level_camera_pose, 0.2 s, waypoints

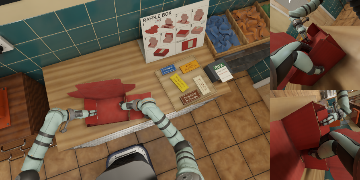R -59 969 218, -24 86 46, -96 -14 -23, 0, tips 14 32 105, 18 47 105, 4 43 105. L -260 967 152, 18 97 18, -96 21 -18, 48, tips 13 -15 104, 18 -75 105, 3 -75 106. Base. Camera 1010, 0 95 30, 100 -1 0
R485742305476586546404486477000t500500500i500500500m500500500 L435742288518597518404521482048t500500500i500500500m500500500 B500500500

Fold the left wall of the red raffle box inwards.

R485740305477586545404486476020t499488500i500513500m500515500 L435742288518597517404521482033t501493499i500508500m500506500
